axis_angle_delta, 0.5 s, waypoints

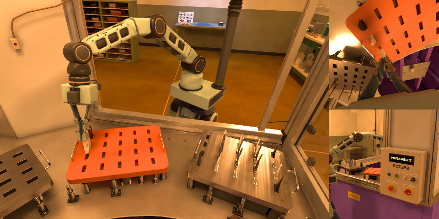R 736 -6 199, 25 17 -95, -55 84 1, 4. Base. Camera 946 520 637, -66 -52 -54, -63 77 3

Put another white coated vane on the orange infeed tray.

position: 0.5 -0.5 -1.9; rotation: -0.28 -0.92 0.27 0.5; gripper: 0.0
base: 0.0 0.0 0.0
